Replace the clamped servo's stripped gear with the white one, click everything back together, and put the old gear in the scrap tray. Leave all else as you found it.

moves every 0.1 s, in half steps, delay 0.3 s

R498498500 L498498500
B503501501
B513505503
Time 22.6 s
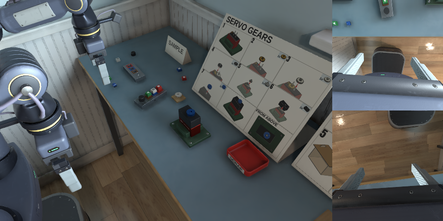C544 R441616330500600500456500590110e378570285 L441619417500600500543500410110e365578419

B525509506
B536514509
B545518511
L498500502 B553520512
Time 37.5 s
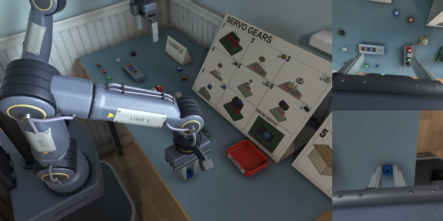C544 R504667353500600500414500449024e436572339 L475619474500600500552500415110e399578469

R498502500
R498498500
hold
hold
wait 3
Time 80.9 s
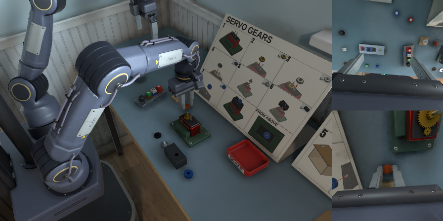C544 R507666424500600500414500449022e461581366 L475619474500600500552500415110e399578468

R498502500
hold
R498502500
hold
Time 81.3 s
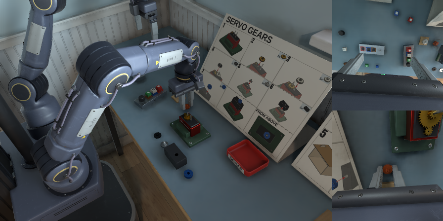C544 R507667424500600500414500449022e461582367 L475619474500600500552500415110e399578468

R498502498
hold
R498502500
hold
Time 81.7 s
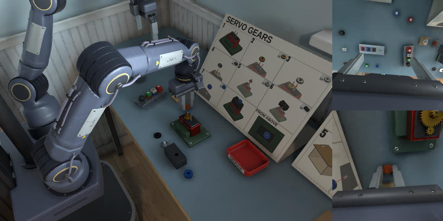C544 R507668424500600500414500449022e461582367 L475619474500600500552500415110e399578468

R498498500
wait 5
R500498500500500500515
R500498500500500500514
hold
hold
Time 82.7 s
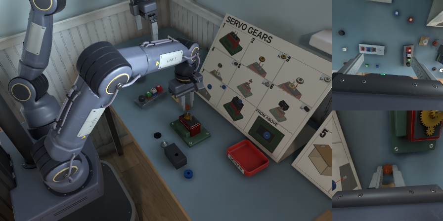C544 R507668424500600500414500449022e461582367 L475619474500600500552500415110e399578468

hold
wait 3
R498494500
R498488500
R498476500
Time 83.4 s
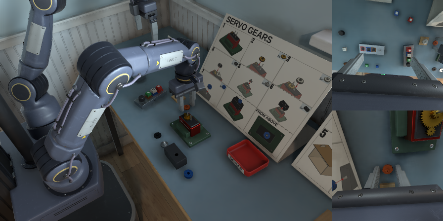C544 R507668424500600500414500449036e461582367 L475619474500600500552500415110e399578468

R498466500
R496460504
R493458512500498498500
R485466527
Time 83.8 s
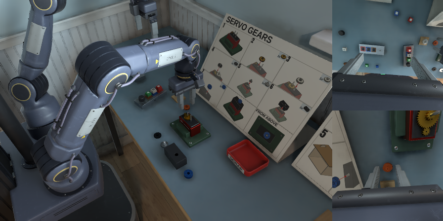C544 R507663424500600500414500449036e460581366 L475619474500600500552500415110e399578468

R480478539500500500500
R476492545
R478500543
R482506535
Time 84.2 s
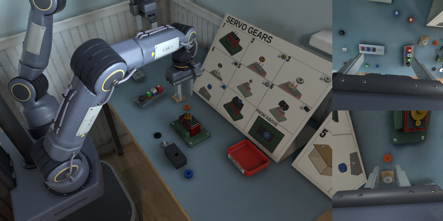C544 R505656428501600500414500448036e459580367 L475619474500600500552500415110e399578468

R485512525
R491514512
R496510502
R500506498
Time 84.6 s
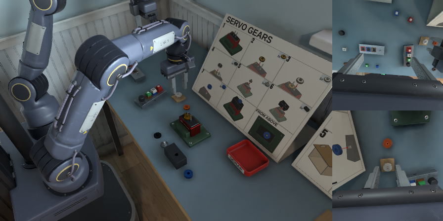C544 R500658437500600500414500449036e459581373 L475619474500600500552500415110e399578468

hold
hold
hold
R498500500
